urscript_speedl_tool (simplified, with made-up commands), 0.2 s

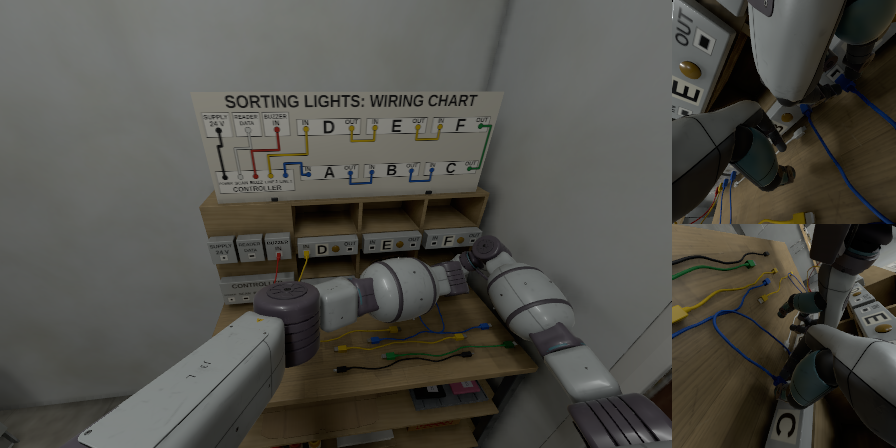R 345 637 682, -6 88 47, -99 0 -12, 2, tips 22 43 153, 24 74 155, 9 56 79. L 202 642 621, -39 92 -1, 27 10 -96, 15, tips 21 -33 153, 23 -83 155, 9 -54 93. Base. Head 0 29. Camera 696, 0 48 88, 100 0 0

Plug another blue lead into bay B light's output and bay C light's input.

right: speedl(in_tool([-0.004, -0.002, 0.004, 0.03, 0.09, 0.08]), a=5)
right: rq_move(255)
right: set_thumb([0.000, 0.000, 0.000])
right: set_index([0.000, 0.000, 0.000])
right: set_middle([0.000, 0.000, 0.000])
left: speedl(in_tool([0.000, 0.000, 0.000, 0.00, 0.00, 0.00]), a=5)
left: rq_move(223)
left: set_thumb([0.000, 0.000, 0.000])
left: set_index([0.000, 0.000, 0.000])
left: set_middle([0.000, 0.000, 0.000])
set_base([0.000, 0.000, 0.00])
set_head([0.00, 0.00])
